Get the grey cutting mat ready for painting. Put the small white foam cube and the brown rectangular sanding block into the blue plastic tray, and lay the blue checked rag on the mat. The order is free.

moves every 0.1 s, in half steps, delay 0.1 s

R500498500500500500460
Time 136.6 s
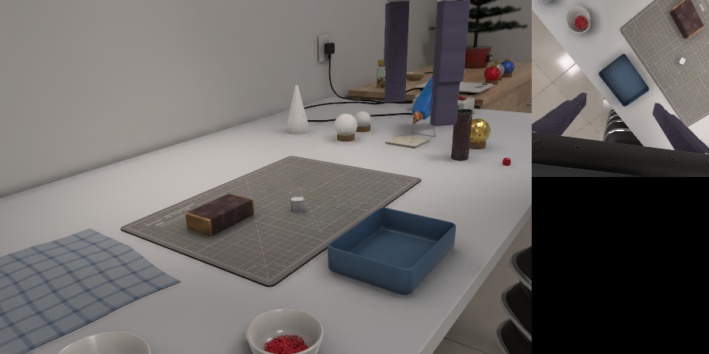C519 R542531393501600500490500600128

R494502508500496500460
R487510520500488500460
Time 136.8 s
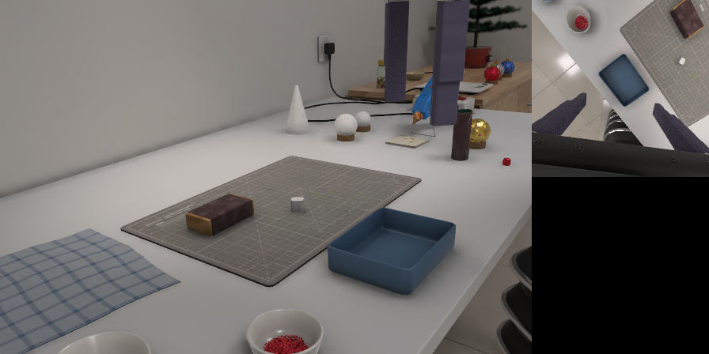C519 R541531393501600500490500599128

R477518533500478500500
R469522541500470500500
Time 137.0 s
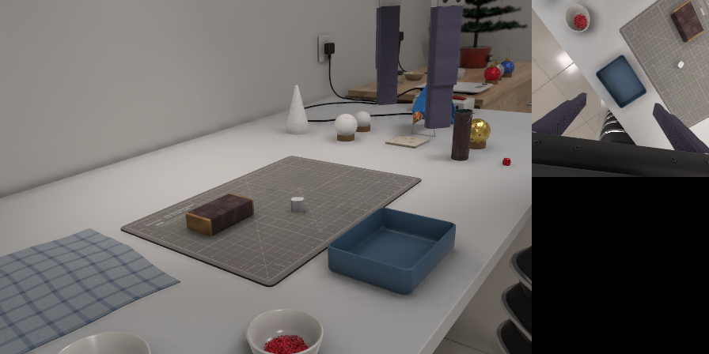C519 R540533396501600500484500599127

R467524543500466500460
R469524543500464502460
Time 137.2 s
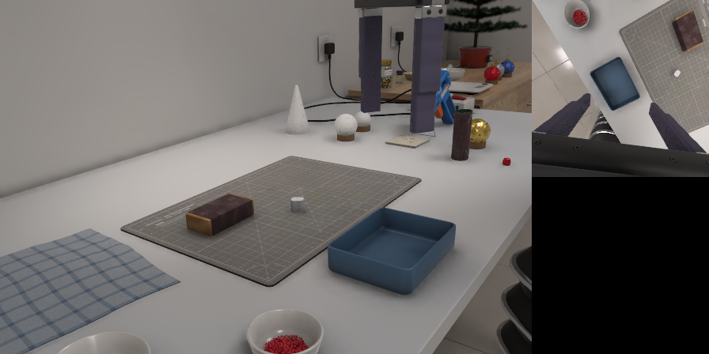C519 R536536401501600500472501596109

R471522541502462502460
R473522539502462502460
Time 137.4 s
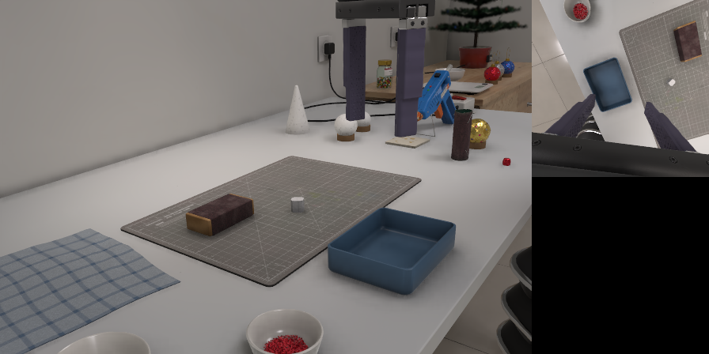C519 R533539405501600500459501591091

R473520537500464500462
R473520537500464500500
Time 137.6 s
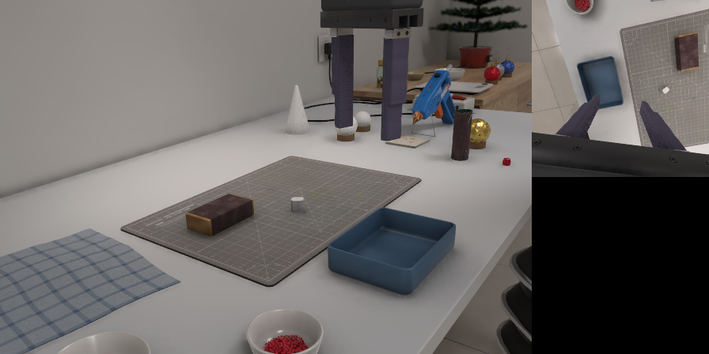C519 R530541409501600500446500584073

R473518537500462502500
R475518535500462502500
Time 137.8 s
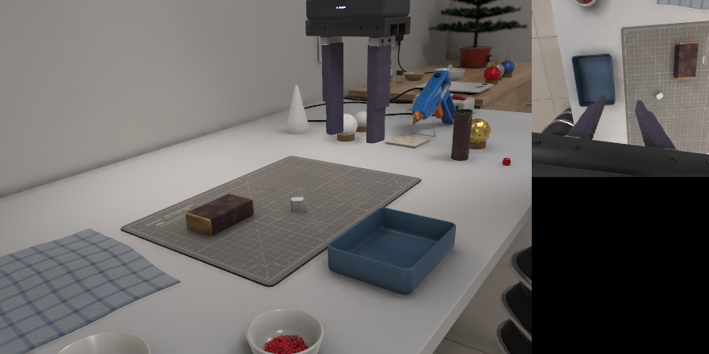C519 R527544413501600500435501576055

R475518535500464502500
R475522535502464500500
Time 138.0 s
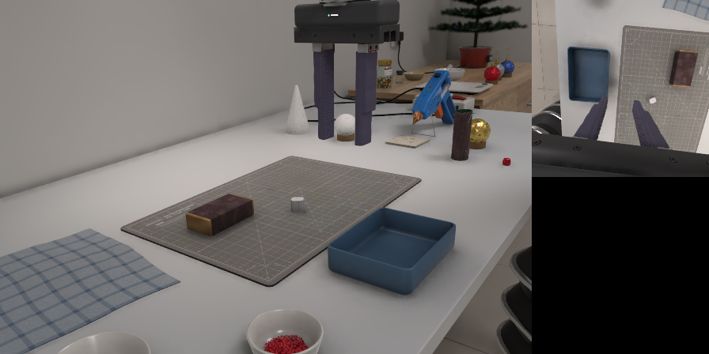C519 R524546417500600500425501566048

R475522537502464500500
R473522537500462502500
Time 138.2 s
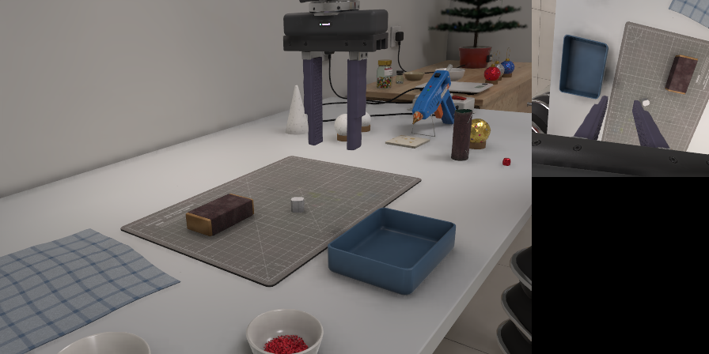C519 R521549421501600500417501555048

R473524539500462502500
R471528539500464500500
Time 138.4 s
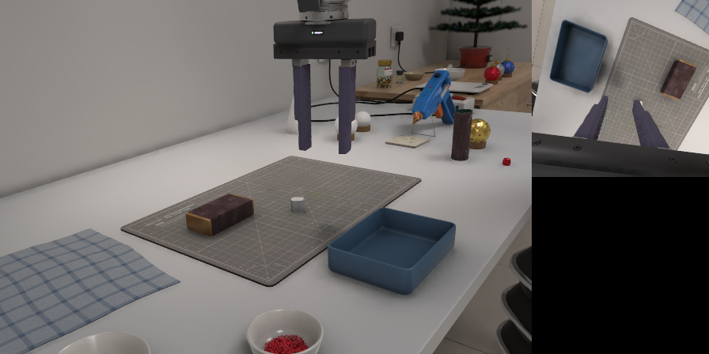C519 R519551424500600500411500546048

R467532543500464500500
R467540545502464502500
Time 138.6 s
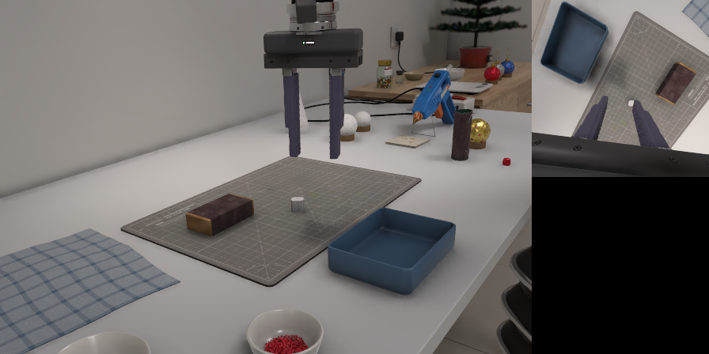C519 R515555429501600500405501530048

R471542541502474502500
R477540531500488502500
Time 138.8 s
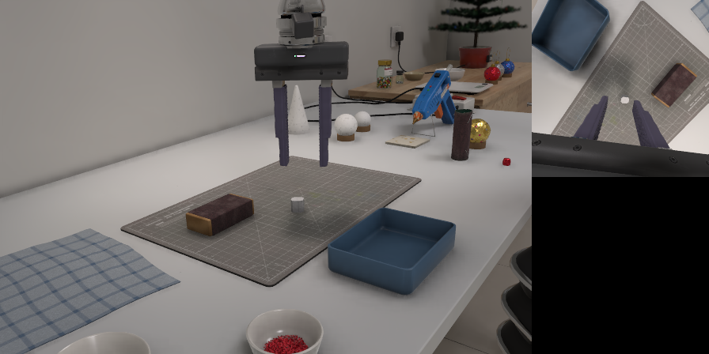C519 R512560434500600500402500517048

R487528518500496500500
R494510508
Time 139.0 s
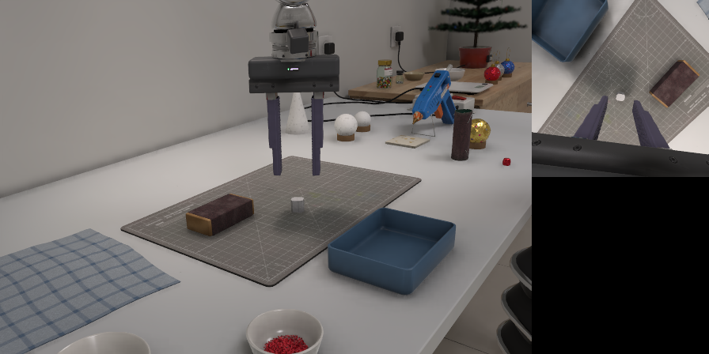C519 R510563437500600500401500514048

hold
hold
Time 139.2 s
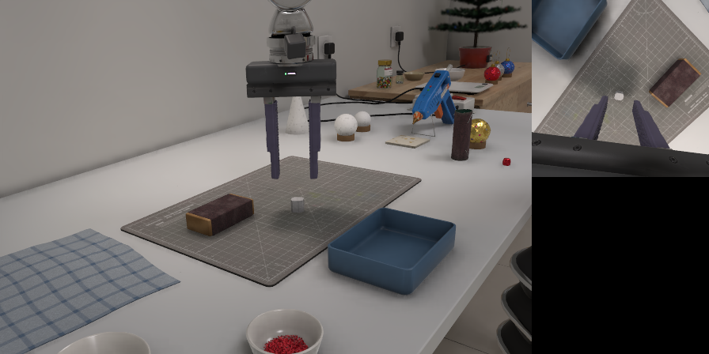C519 R509565438501600500401501514048

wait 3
R502496500
hold
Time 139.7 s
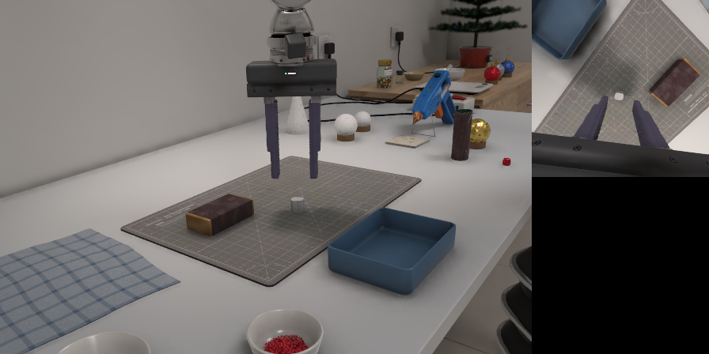C519 R509565438500600500401500514048

R502496500
hold
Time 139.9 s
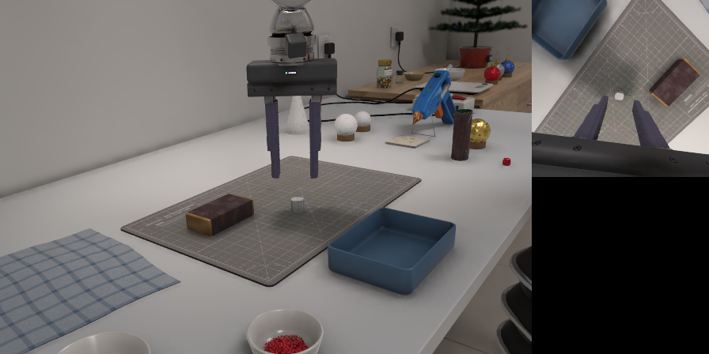C519 R509564438500600500401500514048

hold
R502514498500500502478
R502530498
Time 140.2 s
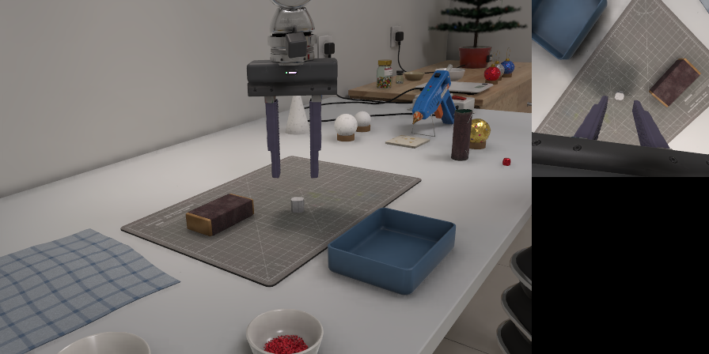C519 R509565438500600500401500514048

R502542496
R502546496
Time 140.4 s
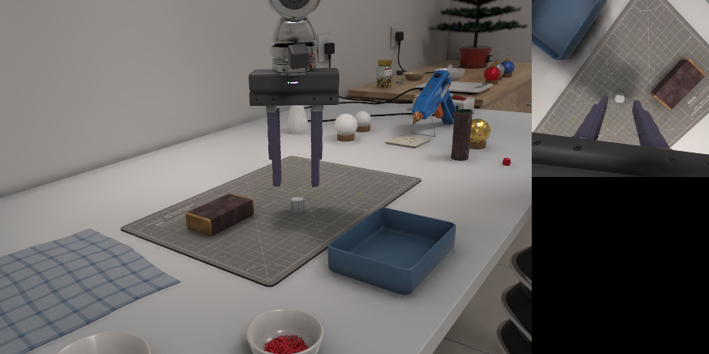C519 R509569437500600500401500514048

R502540498
R502528500500500500482
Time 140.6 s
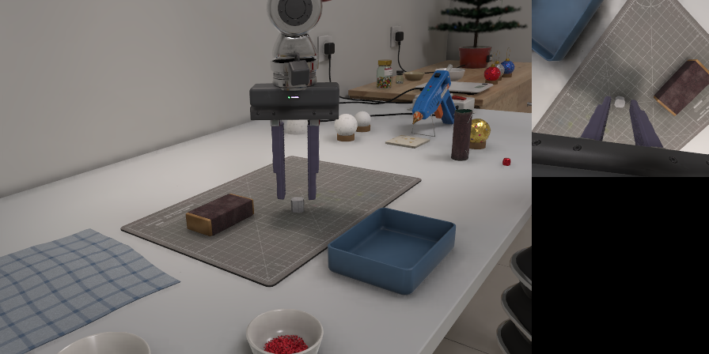C519 R510574437500600500401500514032

R502516500
R502508500
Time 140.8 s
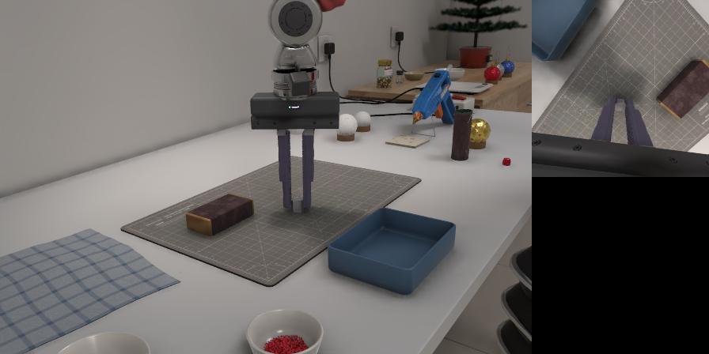C519 R510577437500600500401500514019

hold
hold
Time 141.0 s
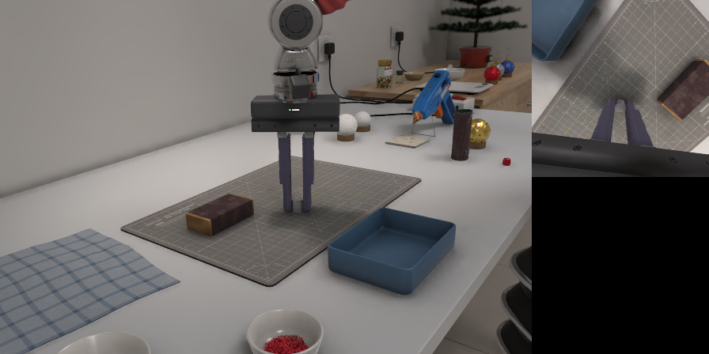C519 R510578437500600500401500514019

R500498500
hold
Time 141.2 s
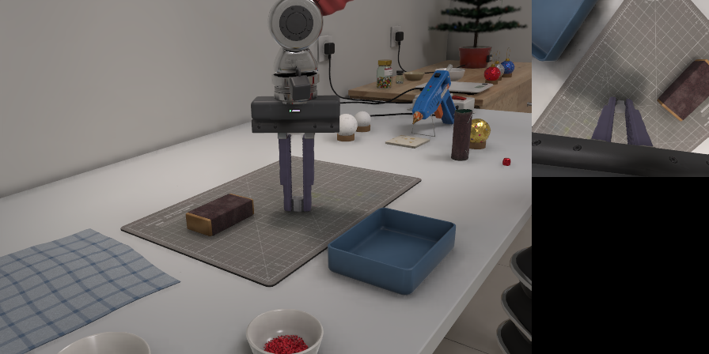C519 R510578437500600500401500514019

R500494500
R502480500
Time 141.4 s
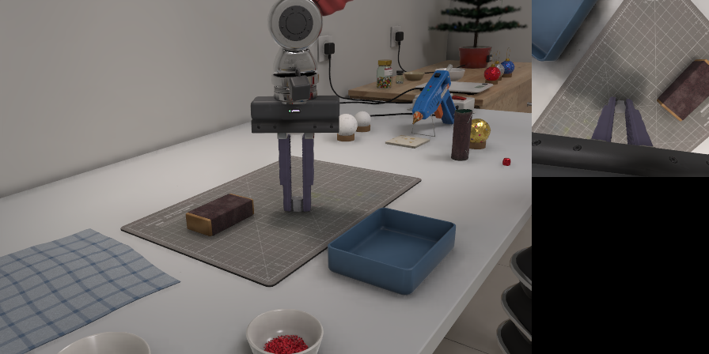C519 R510578437500600500401500514019

R504460498500502500500
R512436492500508500500
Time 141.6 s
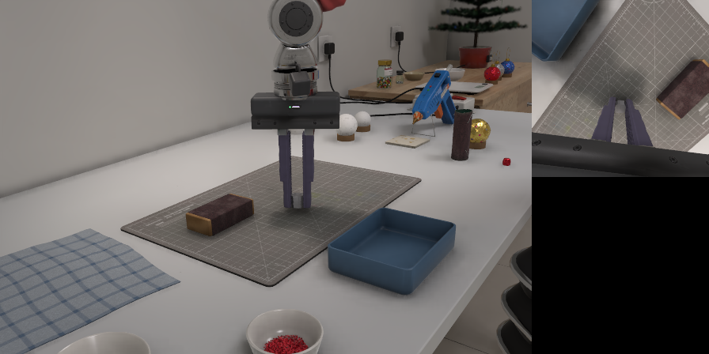C519 R510575437500600500401500514019

R521424481500514500500
R543438463500522500500
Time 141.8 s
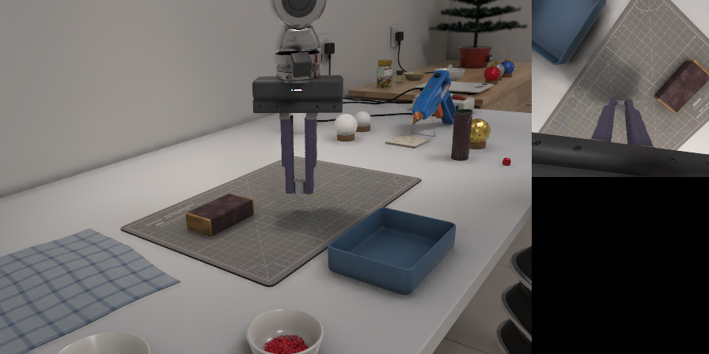C519 R511570436500600500401500517019

R560462448498528500500
R568480440498530500500
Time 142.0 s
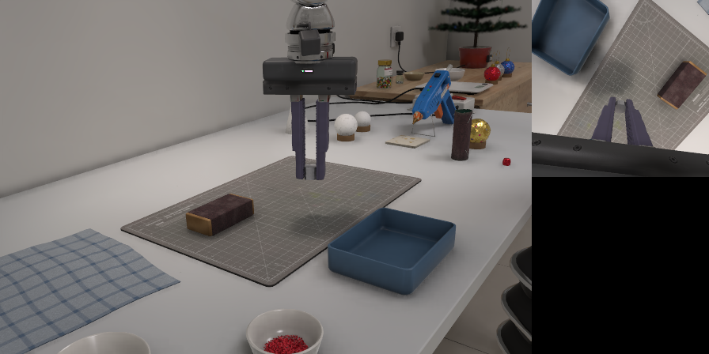C519 R517563431499600500404499527019

R570492440500532500500
R572498438500534498500
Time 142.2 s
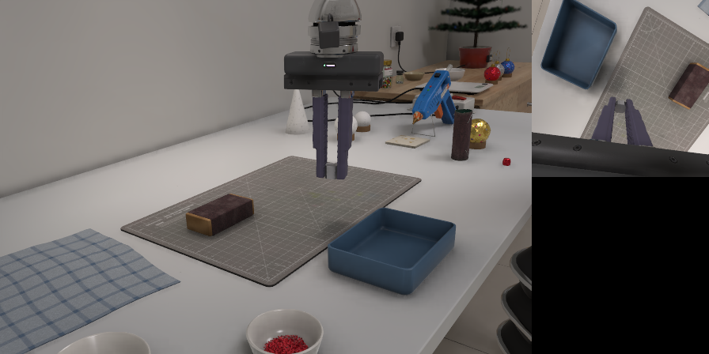C519 R522561426499600500406499535019

R572500438498534498500
R572502438498530498500
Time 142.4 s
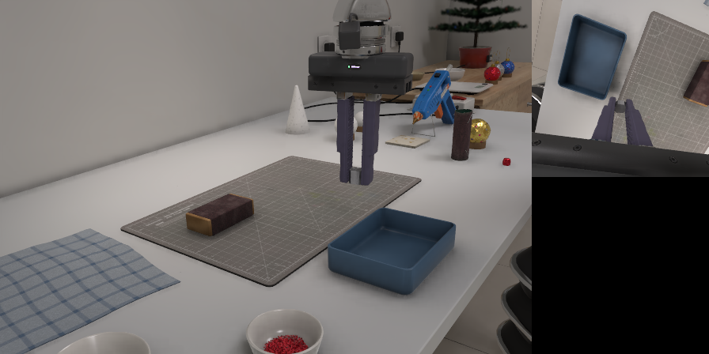C519 R532561417499600500413499550019

R568504440498524498500
R553510452500514500500
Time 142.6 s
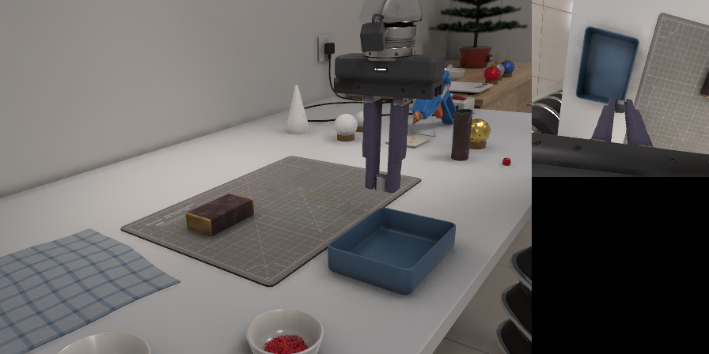C519 R539562411499600500419499559019

R535512469500506500500
R518508485
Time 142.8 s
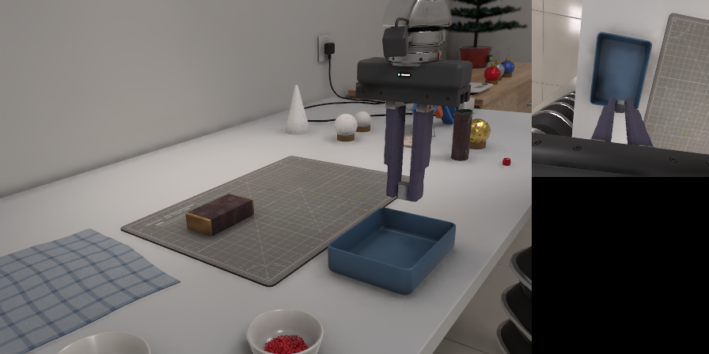C519 R544563406499600501422499562019

hold
hold
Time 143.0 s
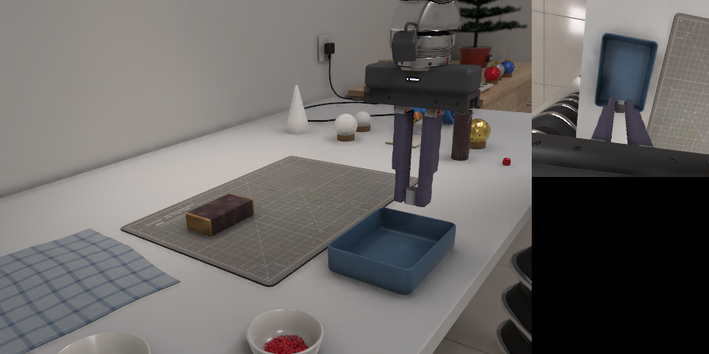C519 R546564405499600500422499562019

hold
hold
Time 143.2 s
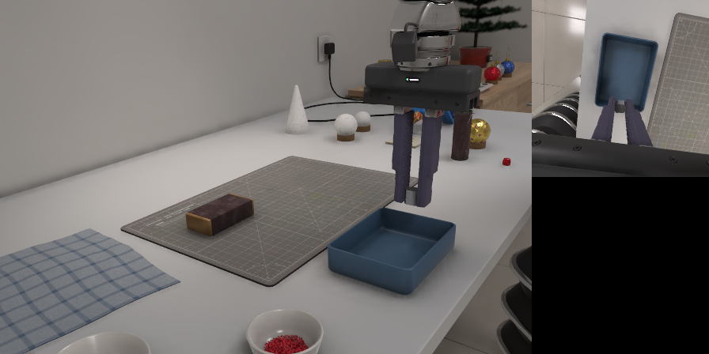C519 R546564405499600500422499562019

hold
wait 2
R500518500500502498500
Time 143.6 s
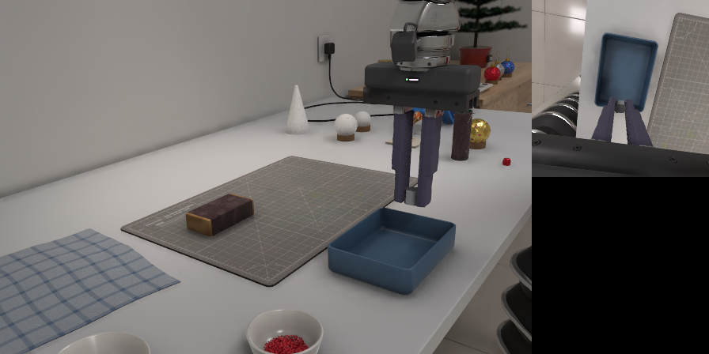C519 R546564405499600500422499562019

R500538500
R500548500
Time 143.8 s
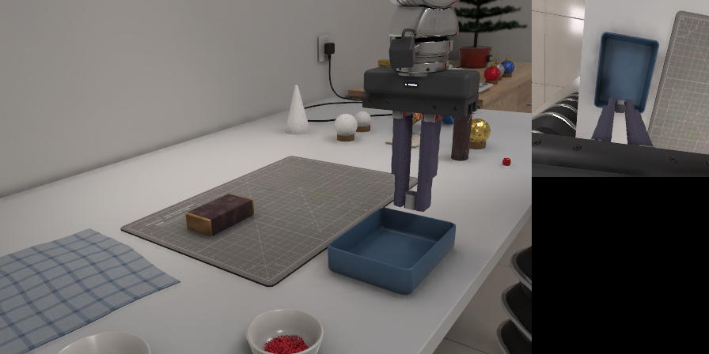C519 R546567405500600500422500563019

R500546500
R500538500
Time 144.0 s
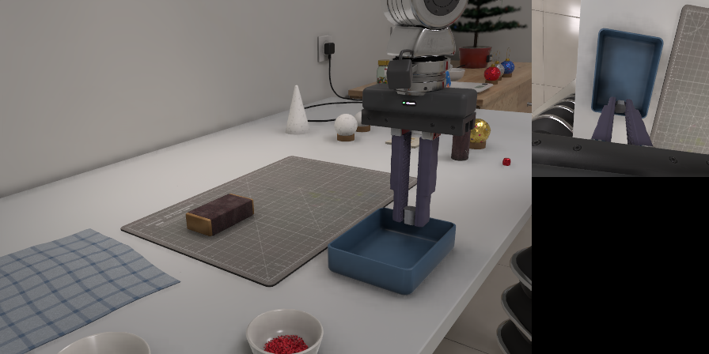C519 R545572405500600500422500563019

R500528500500500500514
R502514500
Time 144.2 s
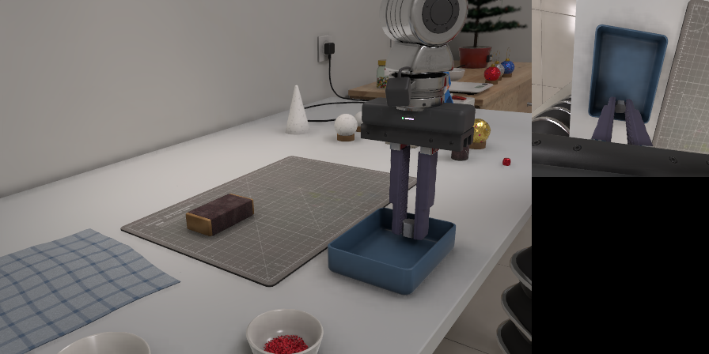C519 R545576405500600500422500563019

R500502500
hold
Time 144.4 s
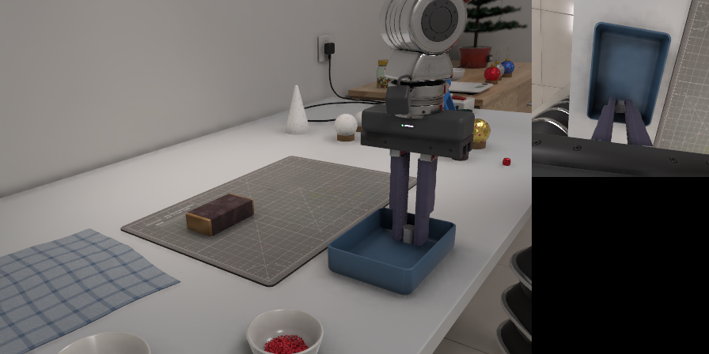C519 R546578405501600500422500563019

hold
hold
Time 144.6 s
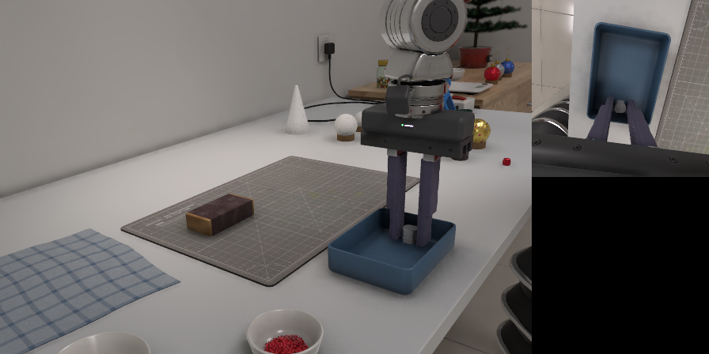C519 R545578405501600500422500563027

hold
hold
R500478500
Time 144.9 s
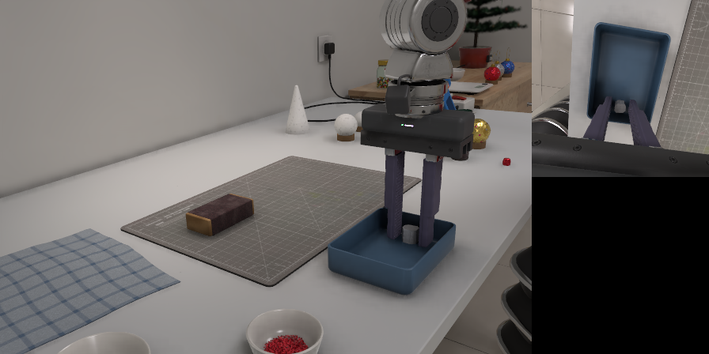C519 R545578405501600500422500563033

R500454500500500500540
R494430502500500500540
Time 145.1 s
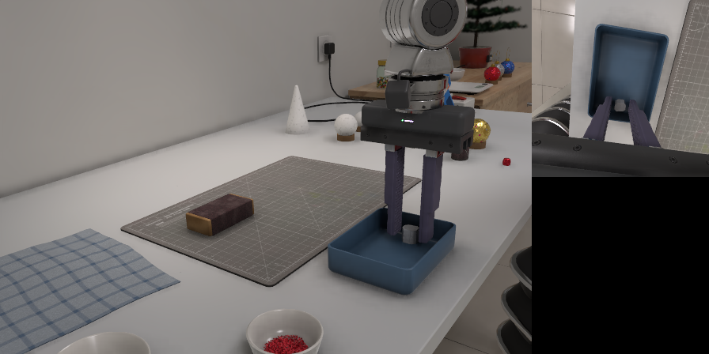C519 R545575405500600500422500563033

R482418509500500500540
R457428517500500500540
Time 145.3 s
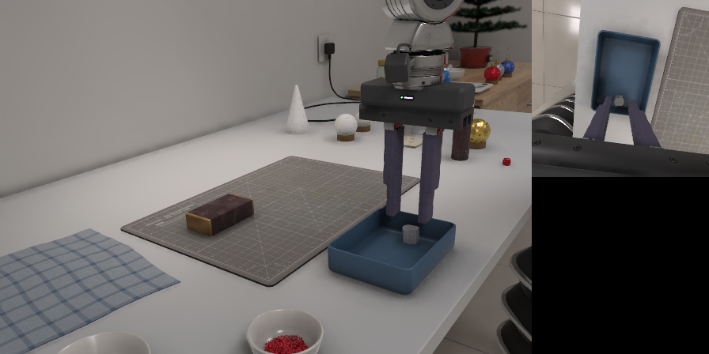C519 R544567405500600500422500563035

R429448526500500500540
R413476533500500500533
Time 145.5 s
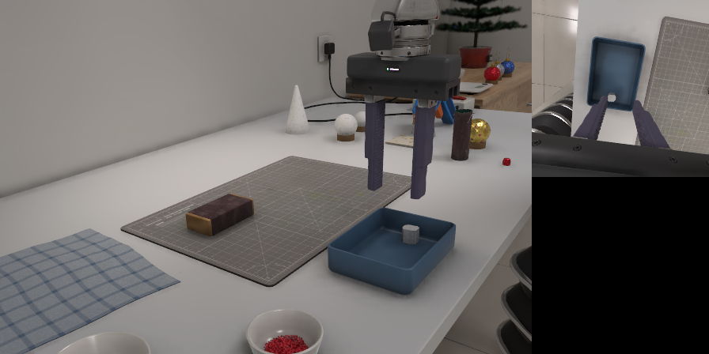C519 R539560408500600500422500563053

R407492535
R405500537
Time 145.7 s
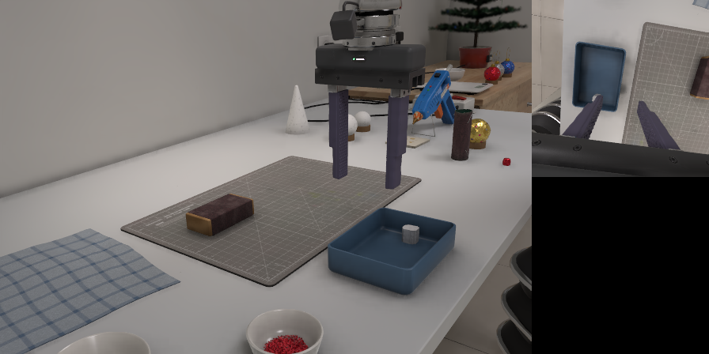C519 R531558410500600500422500563067

R403500537
R405502535
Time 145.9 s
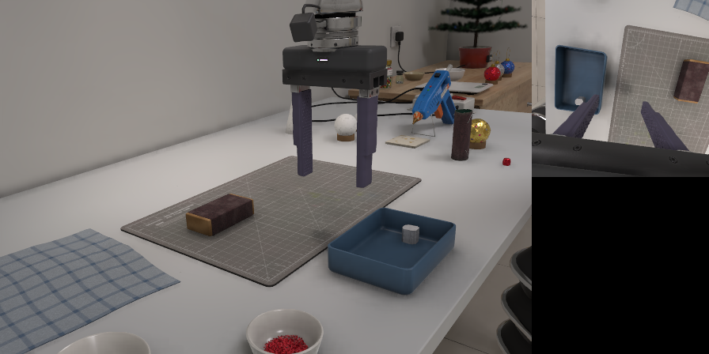C519 R518558415501600500422501563082

R405502535
R405500535
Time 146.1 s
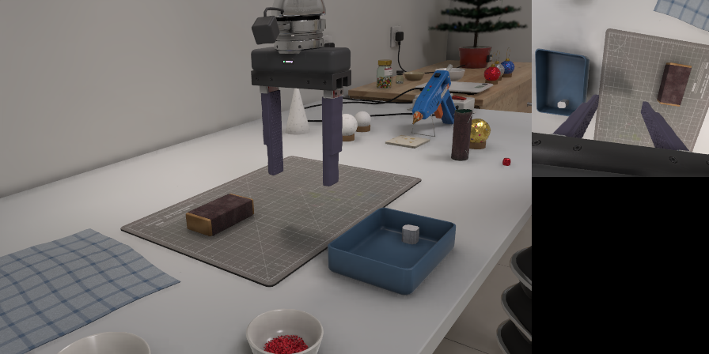C519 R511559418501600500422501563082

R405500537
R407506535
